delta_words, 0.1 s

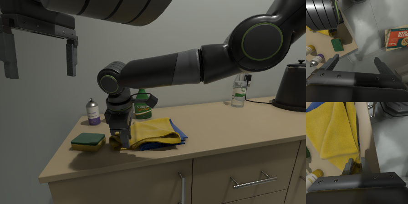R -92 246 418, 0 97 26, -2 26 -97, 26. L -226 20 323, -15 99 -4, -37 -9 -92, 110. Camera 286, -1 29 96, 100 4 0

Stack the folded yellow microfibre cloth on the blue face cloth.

R right 2 down 10 L right 0 tipaway 0
